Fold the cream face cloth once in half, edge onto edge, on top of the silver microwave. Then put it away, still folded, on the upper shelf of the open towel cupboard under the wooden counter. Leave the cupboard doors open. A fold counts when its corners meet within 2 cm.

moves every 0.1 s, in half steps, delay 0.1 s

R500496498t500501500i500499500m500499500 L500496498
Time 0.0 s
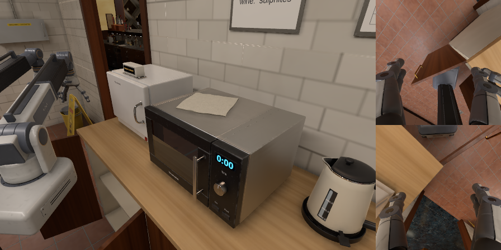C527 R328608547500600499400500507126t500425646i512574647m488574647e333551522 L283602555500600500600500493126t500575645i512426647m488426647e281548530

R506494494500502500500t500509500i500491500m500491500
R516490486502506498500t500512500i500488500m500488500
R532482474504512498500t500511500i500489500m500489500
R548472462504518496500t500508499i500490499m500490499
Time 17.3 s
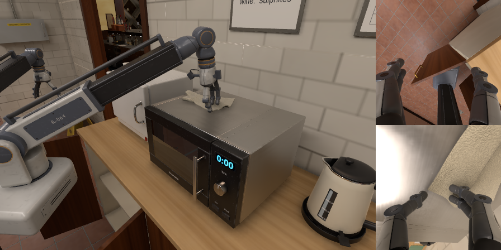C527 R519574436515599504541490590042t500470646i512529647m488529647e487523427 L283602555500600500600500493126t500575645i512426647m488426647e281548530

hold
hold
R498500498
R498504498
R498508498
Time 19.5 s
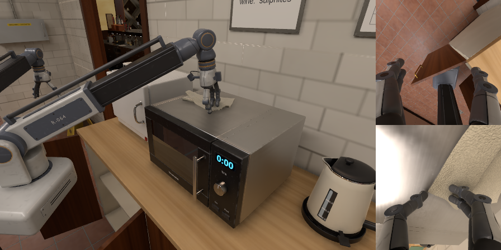C527 R519575436515599504541490591037t500472646i512526647m488526647e488524427 L283602555500600500600500493126t500575645i512426647m488426647e281548530

Rt500506500i500494500m500495500
Rt500506500i500494500m500495500
R500502500t500505500i500494500m500495500
Rt500505500i500494500m500495500
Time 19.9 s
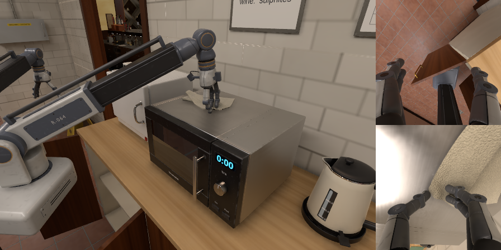C527 R519576436514599504541490591025t500477646i512519647m488520647e488524427 L283602555500600500600500493126t500575645i512426647m488426647e281548530

R500504500t500506500i500494500m500495500
Ri500494500m500495500
Rt500505500i500494500m500495500
Rt500505500i500494500m500495500
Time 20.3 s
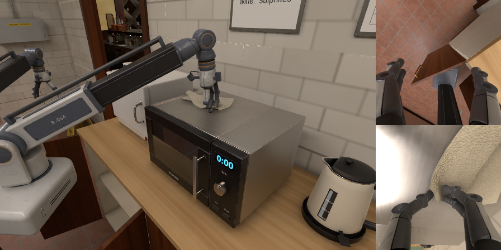C527 R519576436515599504541490591014t500483646i512513647m488515647e487524427 L283602555500600500600500493126t500575645i512426647m488426647e281548530

Rt500505500i500494500m500495500
Rt500505500i500494500m500494500
Rt500505500i500494500m500494500
Rt500505500i500494500m500494500
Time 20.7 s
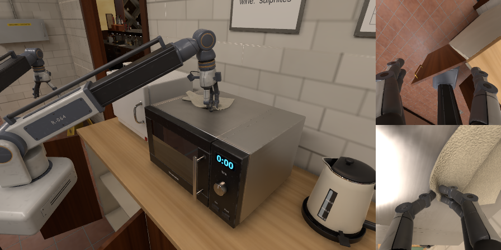C527 R519576436515599505541490590004t500488646i512508647m488509647e487524427 L283602555500600500600500493126t500575645i512426647m488426647e281548530

Rt500506500i500499500m500494500
Rt500502499i500500499m500493499
Rt500503499i500497499m500494499
Rt500515493i500487495m500488494
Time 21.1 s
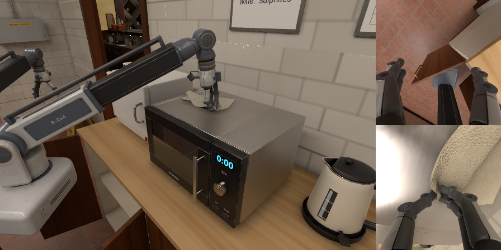C527 R519576436515599505541490590002t500489646i512508647m488507648e487524426 L283602555500600500600500493126t500575645i512426647m488426647e281548530

Rt500526485i500478490m500479488
Rt500535477i500472484m500473483
hold
Rt500533478i500473485
Rm500475485
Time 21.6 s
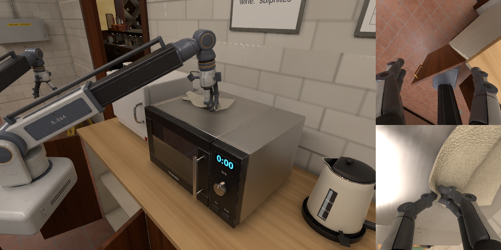C527 R519576436515599505541489590000t500491645i512506646m488504647e487524426 L283602555500600500600500493126t500575645i512426647m488426647e281548530

Rt500532479
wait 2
R500490500502504498500
R504480502502510494500
R508464506506516488500t500530481i500475487m500477487
R510450510510522486500t500525486i500479490m500481490
R510444512512528484500t500520490i500484493m500486493
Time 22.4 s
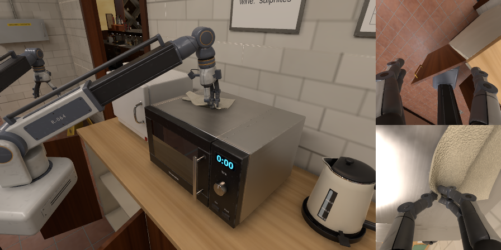C527 R521571437521598506548484586000t500491645i512506646m488504647e485520427 L283602555500600500600500493126t500575645i512426647m488426647e281548530

R512448514514530486500t500517492i500486494m500488494
R512456516516530486500
R514464516516530486500i500486494
R514474520516530488500
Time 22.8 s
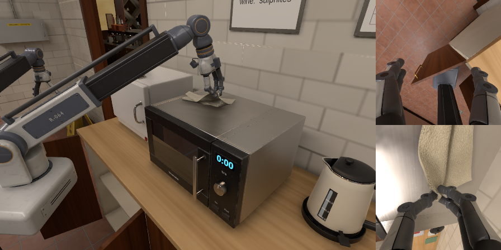C527 R524561441532594510563471572000t500491645i512506647m488505647e482514428 L283602555500600500600500493126t500575645i512426647m488426647e281548530

R518482524518530488500
R522496530518528490500
R522508534518524492500
R524520536518522494500
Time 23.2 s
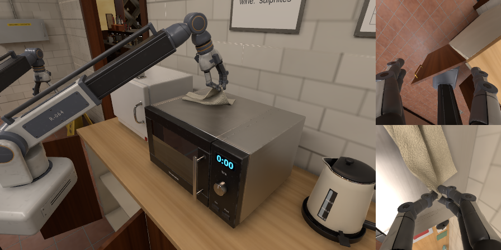C527 R529559447542590514574458553000t500491645i512506647m488505647e482515431 L283602555500600500600500493126t500575645i512426647m488426647e281548530

R522528534516522494500
R518532528514520498500
R514534524512516500500
R510534518508512502500
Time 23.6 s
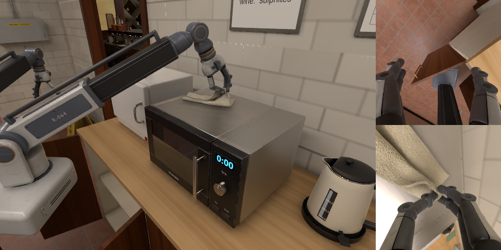C527 R534566453546587516579451536000t500491645i512507647m488505647e484522436 L283602555500600500600500493126t500575645i512426647m488426647e281548530

R506532514504508502500
R502524508504506502500
R500516504
hold
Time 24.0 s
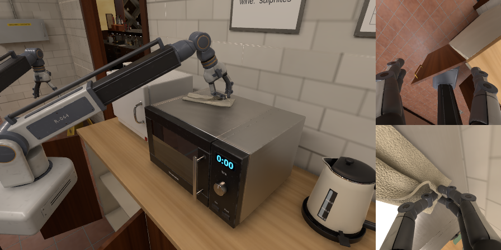C527 R535572457546587517582451530000t500491645i512507647m488505647e485527438 L283602555500600500600500493126t500575645i512426647m488426647e281548530

R498500500
hold
hold
R502496500504506500500
R504496502508512500500
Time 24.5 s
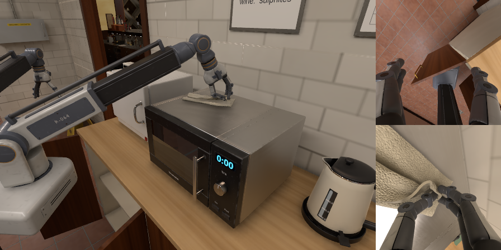C527 R535573457546587517582451530000t500491645i512507647m488505647e485528438 L283602555500600500600500493126t500575645i512426647m488426647e281548530

R506498506514520500500
R508498510518524500500
R510496512520526500500
R510496512520528500500
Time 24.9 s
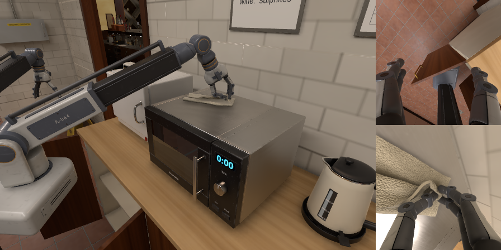C527 R537573459548585519585449512000t500491645i512507647m488505647e485529439 L283602555500600500600500493126t500575645i512426647m488426647e281548530

R510498512518528500500
R510498510518526500500
R508496508516522500500
R504496506512516500500
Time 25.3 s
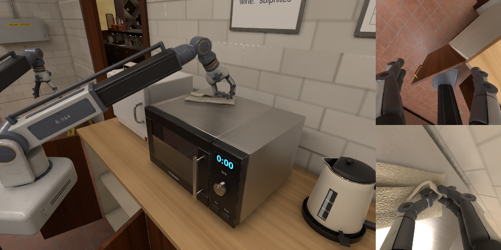C527 R540573461552583520585449488000t500492645i512507647m488505647e486530440 L283602555500600500600500493126t500575645i512426647m488426647e281548530

hold
hold
hold
hold
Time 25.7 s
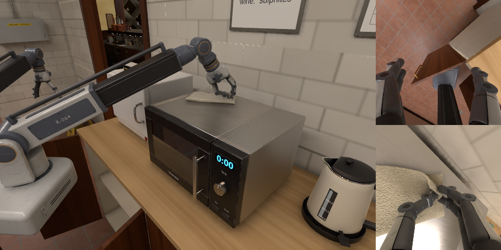C527 R540573462553582521585450482000t500492645i512506647m488505647e486530440 L283602555500600500600500493126t500575645i512426647m488426647e281548530

hold
R500496498502502498500t500513494i500489495m500490495
R502494498t500502497i500499497m500501498
R502494498500500498500t500490500i500511500m500513500
R502492496500500496500t500486501i500515500m500517500
R504492496502500496500t500484501i500516500m500517500
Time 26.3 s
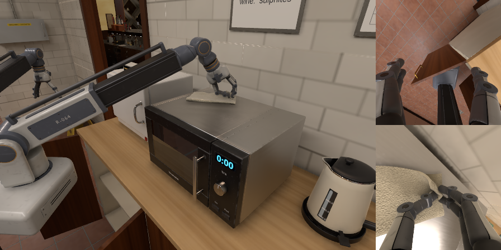C527 R541573462554581521584449482006t500488644i512511646m488510646e486530440 L283602555500600500600500493126t500575645i512426647m488426647e281548530

R504492496502500496500t500491500i500509500m500509500
R504494498t500497500i500503500
R504494498500500496500t500499500
hold
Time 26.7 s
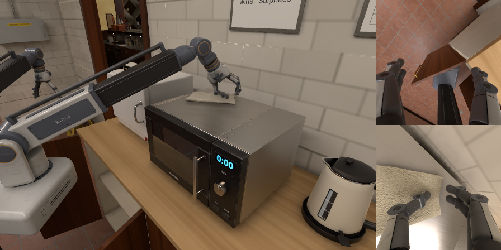C527 R542572462556580522583447481029t500477645i512523647m488522646e486531440 L283602555500600500600500493126t500575645i512426647m488426647e281548530

R500494496502500498500t500501500
Rt500501500
hold
hold
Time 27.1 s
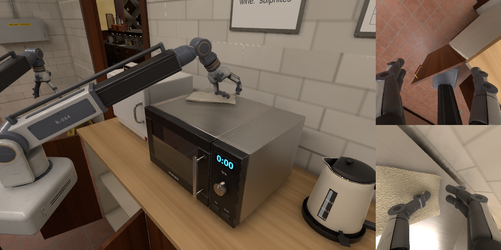C527 R543571462557579522582446481028t500477645i512522647m488522646e486531439 L283602555500600500600500493126t500575645i512426647m488426647e281548530

R504492504500500496500
R508488508500498492500
R512482514502496488500
R516480518504494486500
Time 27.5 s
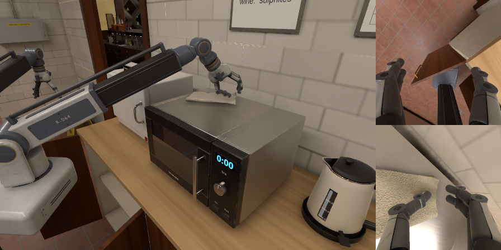C527 R545570464561576523579442482028t500477645i512522647m488522646e485531440 L283602555500600500600500493126t500575645i512426647m488426647e281548530

R520484520504494484500
R522494518502496486500
R518502516502496488500
R516506512502496490500
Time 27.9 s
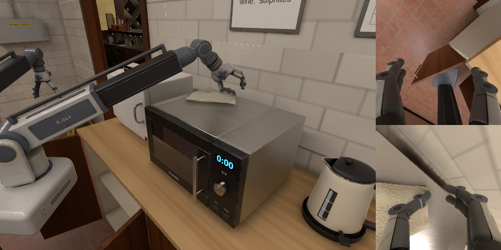C527 R550568468567569527574435483028t500477645i512522647m488522646e487533442 L283602555500600500600500493126t500575645i512426647m488426647e281548530

R510506508
R506504504502500496500
hold
R498498498
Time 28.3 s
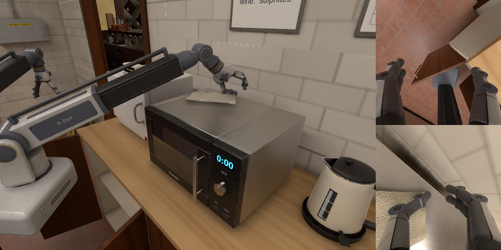C527 R552570469569567528572433483028t500477645i512522647m488522646e487536443 L283602555500600500600500493126t500575645i512426647m488426647e281548530

hold
hold
R498500498
R498504498
R498508498
